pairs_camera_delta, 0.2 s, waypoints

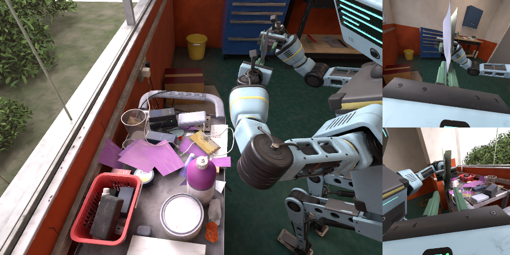R 328 -341 926, -42 63 -66, -91 -32 27, 34. L 274 -259 847, 42 -62 66, 91 33 -27, 2. Camera 1458, 0 -70 -71

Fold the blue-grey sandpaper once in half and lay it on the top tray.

R: position x=+0 y=-1 z=+0 rotation rx=+0.1 ry=+0.0 rz=+0.0 | L: position x=+0 y=+0 z=+0 rotation rx=+0.0 ry=+0.1 rz=+0.0 grip=-2
